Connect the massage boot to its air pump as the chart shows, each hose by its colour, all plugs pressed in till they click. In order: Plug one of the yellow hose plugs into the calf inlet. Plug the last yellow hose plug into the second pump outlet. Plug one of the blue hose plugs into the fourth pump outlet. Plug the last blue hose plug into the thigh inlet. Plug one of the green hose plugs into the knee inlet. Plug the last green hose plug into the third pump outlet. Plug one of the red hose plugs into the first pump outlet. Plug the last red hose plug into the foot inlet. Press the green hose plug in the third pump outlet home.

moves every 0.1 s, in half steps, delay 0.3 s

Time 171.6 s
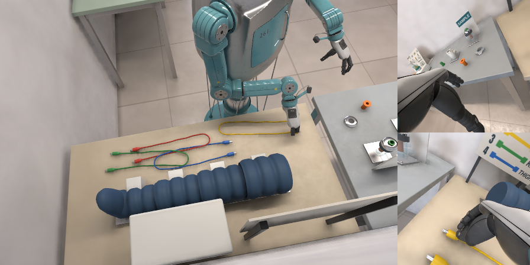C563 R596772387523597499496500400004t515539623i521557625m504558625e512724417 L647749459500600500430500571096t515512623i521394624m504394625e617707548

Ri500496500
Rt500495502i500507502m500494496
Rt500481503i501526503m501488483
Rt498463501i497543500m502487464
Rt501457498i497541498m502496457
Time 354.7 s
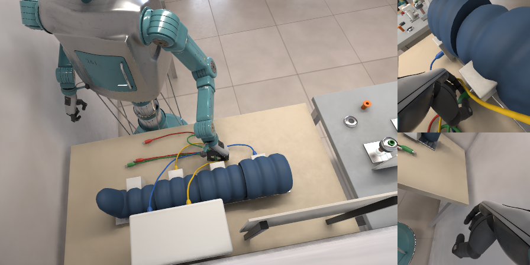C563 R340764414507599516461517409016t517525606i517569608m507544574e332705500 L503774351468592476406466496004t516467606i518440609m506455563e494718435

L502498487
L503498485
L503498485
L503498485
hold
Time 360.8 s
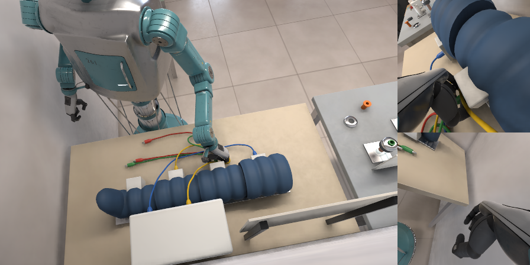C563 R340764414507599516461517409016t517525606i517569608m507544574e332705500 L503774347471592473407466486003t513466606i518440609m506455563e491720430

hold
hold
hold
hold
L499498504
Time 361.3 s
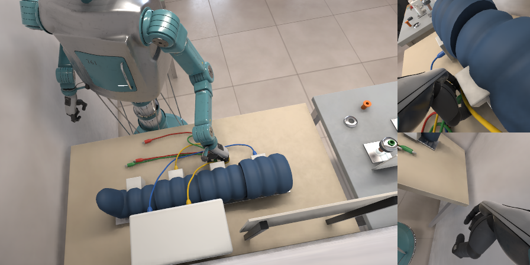C563 R341764414507599516461517409016t517525606i517569608m507544574e332705500 L503774348471592473407466486004t516466606i518440609m506455563e491720431

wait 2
Lt504481489i504519487
L499498502t503489494i502511493m500501505
Lt502503500i500497498m500500507
Lt501508500i499491499m500501510
Lt501509501i499491499m500502505
Lt500508502i499492500m500501504
Lt500503500i500497500m500500502
hold
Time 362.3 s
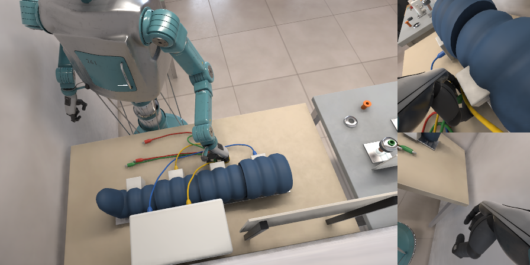C563 R340764414507599516461517409016t517525606i517569608m507544574e332705500 L503773348470592473407466486010t517471606i518435607m506456571e491720431

Lt500499499i500501500
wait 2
L500494507
L498486513
L498474523
L498460530e512490531
L493448534500502500500
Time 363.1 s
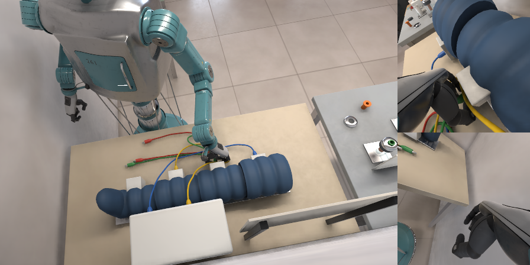C563 R340764414507599516461517409016t517525606i517569608m507544574e332705500 L503773348471592473407466486016t517475606i517431607m506456574e491720431

L486442534500504500500
L469454530500512497500
L453468521501520496500
L442480516501526496500
L437486509499530494500e506494512
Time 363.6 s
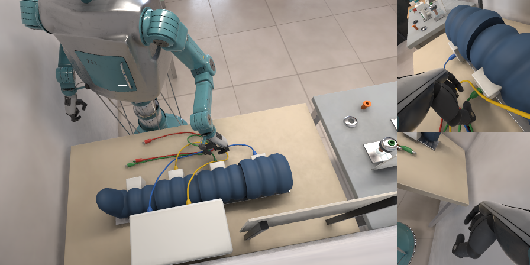C563 R341764414507599516461517409016t517525606i517569608m507544574e332705500 L501762356470592473407466487016t517475606i517431607m506456574e493718439

L433488511499530494500
L432488513499532494500
L431488515501532496500
L432488513501530496500e504498498
L434490510499530494500
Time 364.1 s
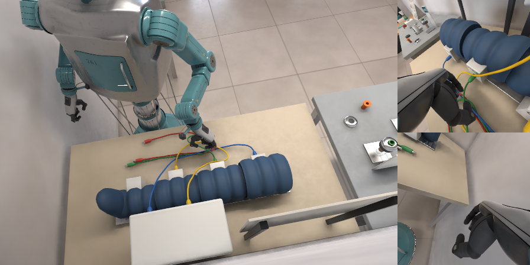C563 R340764414507599516461517409016t517525606i517569608m507544574e332705500 L488756360470593479405471507016t517475606i517431607m506456574e494716444

L435494505497532493500
L435498498496532495500
L435500491496530495500
L435504488496530495500
L434506490495530494500e494510474
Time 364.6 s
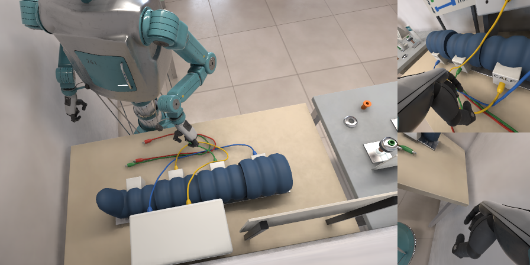C563 R340764414507599516461517409016t517525606i517569608m507544574e332705500 L468753365471595487410477537016t517475606i517431607m506456574e494716444

L434508490493530495500
L434508490495532497500
L434506490496532495500
L435506491496530495500
L436506489493530495500
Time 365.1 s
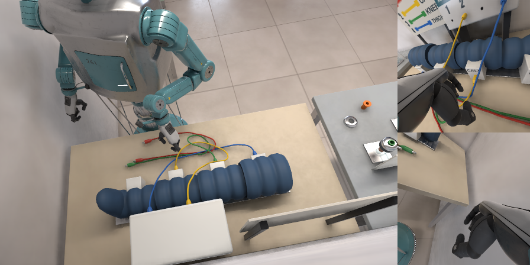C563 R340764414507599516461517409016t517525606i517569608m507544574e332705500 L451754362473596491423484561016t517475606i517431607m506456574e491719437

L434506490493530495500e483508468
L435510488495528497500
L437518485495528497500
L437526482495526497500
L437534478495522497500
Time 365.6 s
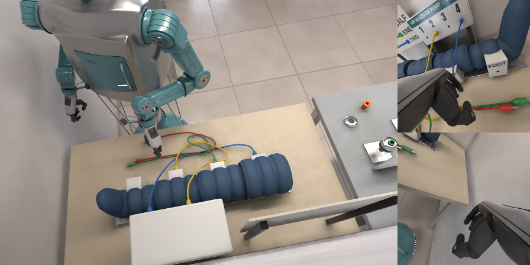C563 R340764414507599516461517409016t517525606i517569608m507544574e332705500 L433756360476597494443491581016t517475606i517431607m506456574e486722430

L440538477496520499500
L443538477496520499500
L448534480496520499500
L454530482496516499500
L465522487497512500500e486500478
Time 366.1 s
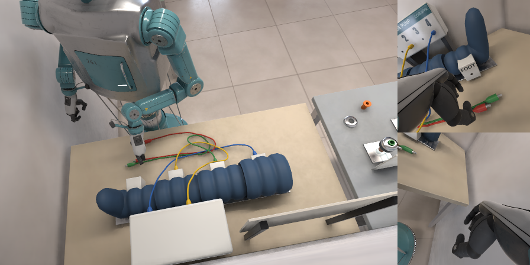C563 R340764414507599516461517409016t517525606i517569608m507544574e332705500 L416764355478598495462497592016t517475606i517431607m506456574e478724422

L479514492497508500500
L491506496
hold
L500500500
hold
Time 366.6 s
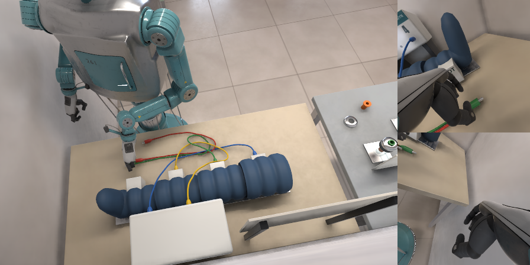C563 R340764414507599516461517409016t517525606i517569608m507544574e332705500 L406770351479598494474500597016t517475606i517431607m506456574e473724417

hold
L500504500
L499506502
L499510502
L499514502500502500500
L500518503
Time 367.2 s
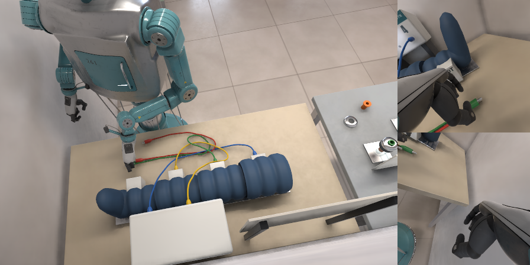C563 R340764414507599516461517409016t517525606i517569608m507544574e332705500 L405771351478597494475500597016t517475606i517431607m506456574e472724416

L500520503
L500522503
L499522502502502501500
L500522503
L502520501
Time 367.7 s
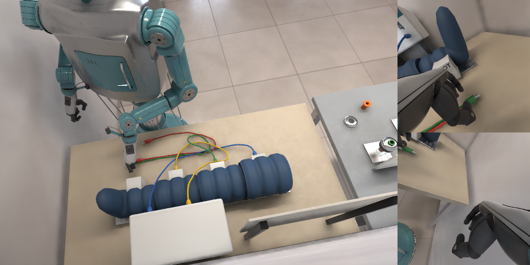C563 R340764414507599516461517409016t517525606i517569608m507544574e332705500 L405776351478597494476500597016t517475606i517431607m506456574e472725417

L502520501
L500516500
L500512500
L500506500
L500504500
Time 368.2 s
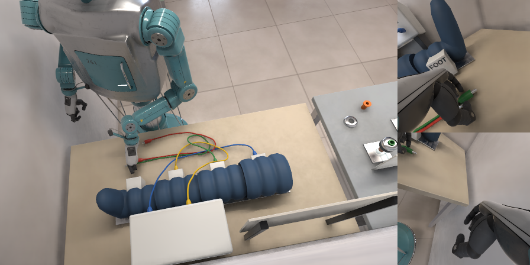C563 R340764414507599516461517409016t517525606i517569608m507544574e332705500 L405781352478597495477500597016t517475606i517431607m506456574e472725417

hold
hold
Lt500498500i500502500
Lt500496500i500505500
hold
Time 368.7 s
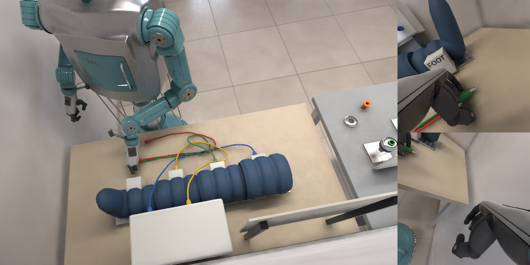C563 R340764414507599516461517409016t517525606i517569608m507544574e332705500 L405783352478597495476499597016t517475606i517431607m506456574e472725417

Lt500497500i500505500
Lt500498500i500505500
Lt500498500i500505500
Lt500498500i500505500
Li500501500
Lt500499499i500502499m500500499
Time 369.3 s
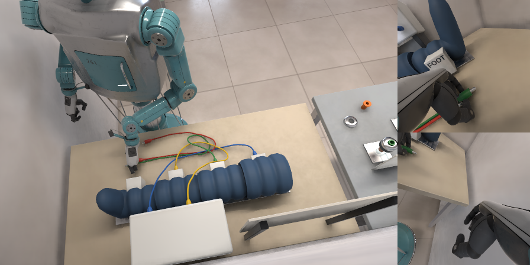C563 R340764414507599516461517409016t517525606i517569608m507544574e332705500 L405783352478597495476499597009t517470606i518437608m506456574e472725417

Lt501495497i501505497m500500497
Lt501493496i502508495
Li501507496m500500497
Lt501493497i502509496m500500497
Lm500500497
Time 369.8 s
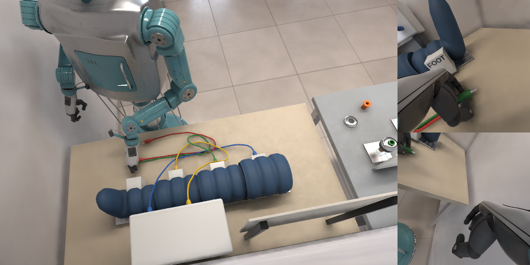C563 R340764414507599516461517409016t517525606i517569608m507544574e332705500 L405783352478597495476499597006t517469606i518440608m506456573e472725417

Lm500500497
Li501509496m500500497
hold
Lm500500497
hold
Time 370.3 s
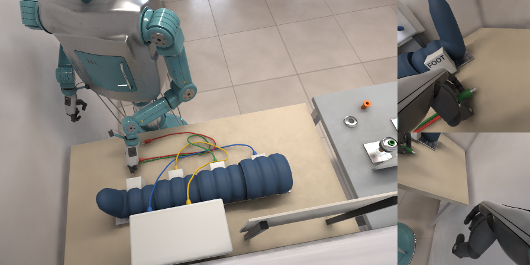C563 R340764414507599516461517409016t517525606i517569608m507544574e332705500 L405783352478597495476499597004t518467606i519440608m506456568e472725417

hold
Lt500494497m500499498
hold
L500498500t500493497i502510495
L500492500
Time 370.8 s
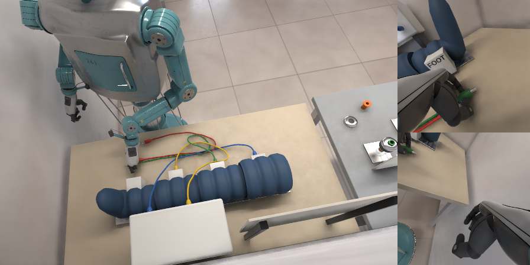C563 R340764414507599516461517409016t517525606i517569608m507544574e332705500 L405783352478597495476499597004t518467606i518440608m507456565e472725417

L500486500
L500474497500498500500t501492496
L503464495499496502500e509500491
L507456493500490503500e515498482
L513452492502484504500e512496479
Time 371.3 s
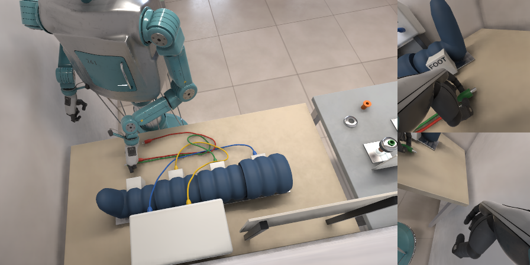C563 R340764414507599516461517409016t517525606i517569608m507544574e332705500 L405780352478597495476500597004t518467606i519440608m506455563e472725418

L517452490504478505500
L518454488504476508500
L520456489504476508500e496500499
L520456489504474508500e500498486
L521456488504474505500e501498478
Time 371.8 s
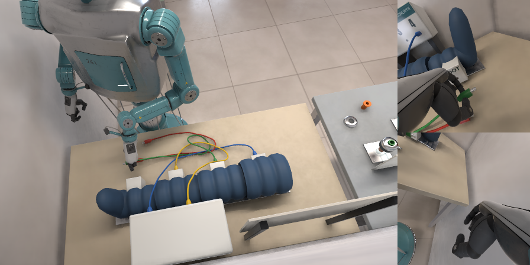C563 R340764414507599516461517409016t517525606i517569608m507544574e332705500 L408768350475597493463497593004t518467606i519440608m506455563e474724415

L521458488504474505500
L520458489503474507500
L521458488504474505500
L528464485505472503500e486500488
L531468480503472502500
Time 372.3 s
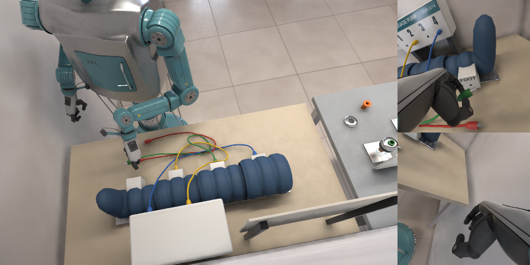C563 R340764414507599516461517409016t517525606i517569608m507544574e332705500 L413757346470595490443491582004t518467606i519440608m506455563e473724412

L534468480503474502500
L535466478503474502500
L536468477502472501500
L536470477503472500500
L538468478504474501500
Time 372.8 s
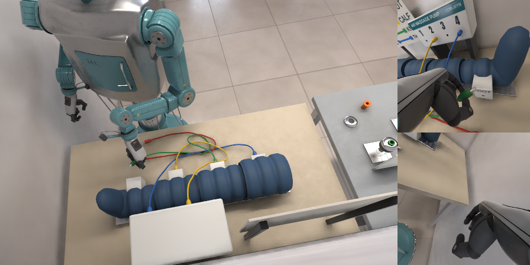C563 R340764414507599516461517409016t517525606i517569608m507544574e332705500 L421747342469594486425486565004t518467606i519440608m506455563e470724410

L539468476503474502500
L536468474502472501500e462496488
L533470474503474500500e433498501
L531472478503476500500e426496504
L527476482503480500500e438494501
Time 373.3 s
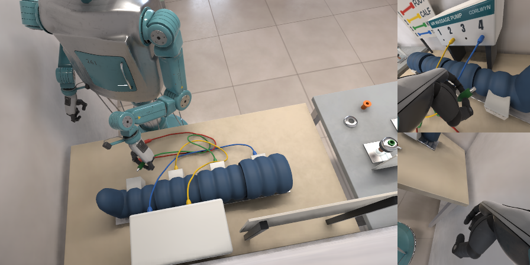C563 R340764414507599516461517409016t517525606i517569608m507544574e332705500 L432739335472594481412483544004t518467606i519440608m506455563e466723405

L518484488503486500500
L509492494500492500500e477496498
L504496498
hold
hold
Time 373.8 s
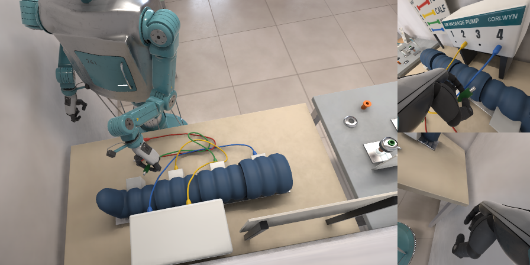C563 R340764414507599516461517409016t517525606i517569608m507544574e332705500 L438733330475594479406481527004t518467606i519440608m506455563e451722405

hold
hold
Lt502493497i501511494
hold
hold
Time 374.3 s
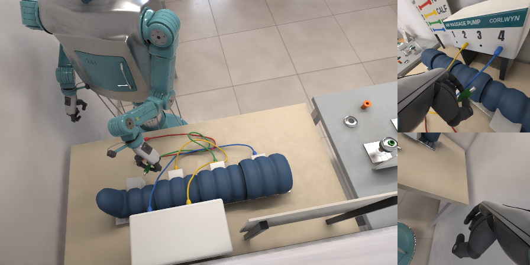C563 R340764414507599516461517409016t517525606i517569608m507544574e332705500 L439732330475594478405481526004t518467606i519440608m506455563e449722405

hold
hold
hold
hold
hold
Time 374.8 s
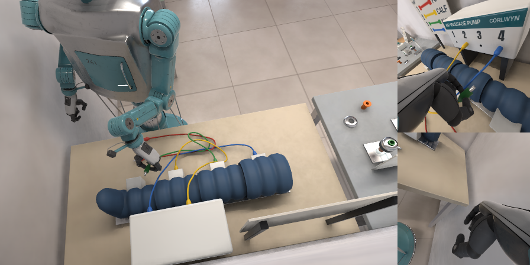C563 R340764414507599516461517409016t517525606i517569608m507544574e332705500 L439732330475594478405481526004t518467606i518440608m506455563e449722405

hold
hold
hold
hold
hold
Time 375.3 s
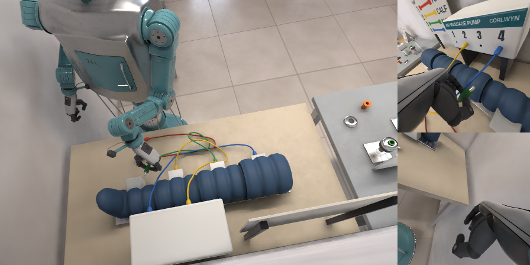C563 R340764414507599516461517409016t517525606i517569608m507544574e332705500 L439732330475594478405481526004t518467606i518440608m506455563e449722405

hold
hold
hold
hold
hold
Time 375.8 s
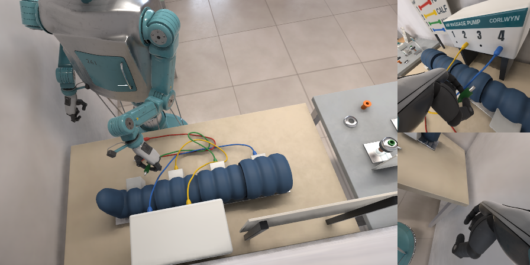C563 R340764414507599516461517409016t517525606i517569608m507544574e332705500 L439732330475594478405481526004t519467606i518440608m506455563e449722405

hold
hold
L502500497501498498500
L507498493503494500500
L514498488502490501500
L520500482502488501500
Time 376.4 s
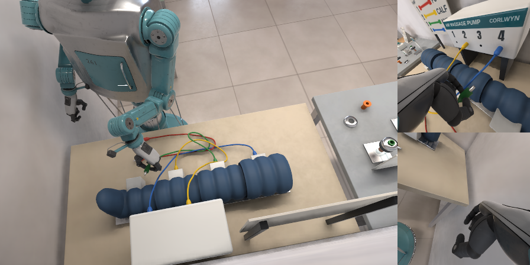C563 R340764414507599516461517409016t517525606i517569608m507544574e332705500 L439732330475594478405481526004t519467606i518440608m506455563e449722405

L525500479502484501500e490492483
L527498475502482501500
L527498475503482500500
L530498475501482498500t500492497e490490476
L532498476501480498500
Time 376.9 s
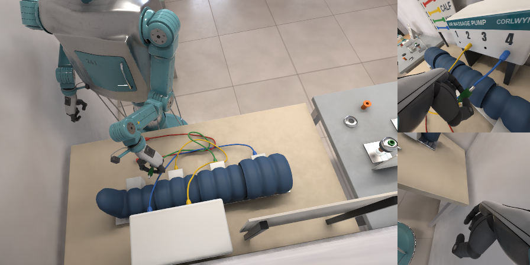C563 R340764414507599516461517409016t517525606i517569608m507544574e332705500 L442732327476594477404480519004t519467606i518440608m506455563e448720401

L529498476502480501500
L527496475502482501500
L527496472503482500500
L524500470503484500500
L519502469503486500500
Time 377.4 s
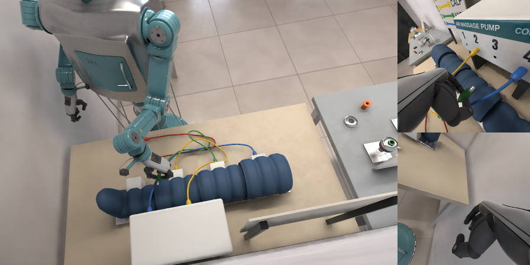C563 R340764414507599516461517409016t517525606i517569608m507544574e332705500 L451732320481595475402480499005t518468607i518441608m506455563e446717395

L518504468502488501500
L515504464502488501500e517482466
L511504466503490500500
L511504471501492498500e520486472
L507502480500494500500
